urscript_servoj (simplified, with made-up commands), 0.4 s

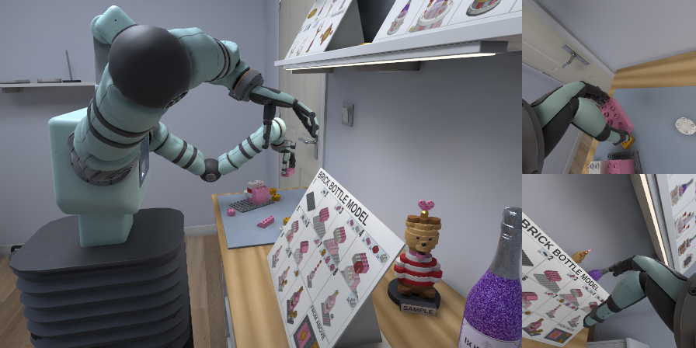R joints 121 87 -81 135 -148 123 -141, 413 -266 383, 16 -27 -95, 93 -27 23, 81, tips 13 -10 103, 18 89 104, 3 89 105. L joints 47 23 -5 92 49 -141 109, 581 305 145, 2 0 -100, -64 -76 -1, 59, tips 13 -3 104, 17 -75 105, 3 -75 105. Torso joints 273. Base. Camera 228 -883 504, 19 94 -29, 98 -20 -2
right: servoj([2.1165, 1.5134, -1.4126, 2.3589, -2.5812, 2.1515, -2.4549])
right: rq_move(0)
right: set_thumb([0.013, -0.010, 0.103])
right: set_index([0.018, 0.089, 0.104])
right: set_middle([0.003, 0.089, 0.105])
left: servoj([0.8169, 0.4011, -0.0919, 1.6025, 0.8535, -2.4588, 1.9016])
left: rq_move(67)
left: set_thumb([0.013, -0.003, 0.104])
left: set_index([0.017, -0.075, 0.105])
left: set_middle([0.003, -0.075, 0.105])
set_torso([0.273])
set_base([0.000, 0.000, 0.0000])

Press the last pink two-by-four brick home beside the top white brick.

right: servoj([2.1164, 1.5121, -1.4133, 2.3582, -2.5825, 2.1517, -2.4548])
left: servoj([0.6206, 0.4477, -0.0188, 1.9370, 1.0389, -2.5103, 1.7281])
left: rq_move(115)
left: set_thumb([0.013, -0.013, 0.105])
left: set_index([0.017, -0.069, 0.105])
left: set_middle([0.004, -0.070, 0.104])
